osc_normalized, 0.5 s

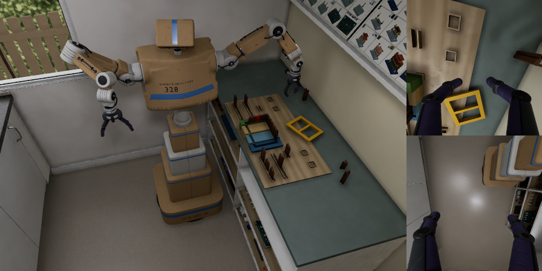R 255 -380 269, 0 0 -100, 0 100 0, 126, tips 0 -74 146, 0 74 147. L 67 708 138, 3 4 -100, -24 97 4, 45, tips 0 31 145, 0 -31 146. Base. Camera 1429 -237 1390, -67 18 -72, 26 97 -1

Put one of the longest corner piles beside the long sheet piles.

[-0.002, 0.002, 0.001, 0.000, 0.000, 0.000, -1.00, 0.000, 0.000, 0.000, 0.000, 0.000, 0.000, -0.148, 0.223, 0.005, 0.029, -0.067, 0.529, 0.27, 0.000, 0.000, 0.000, 0.000, 0.000, 0.000, 0.000, 0.000, 0.000]
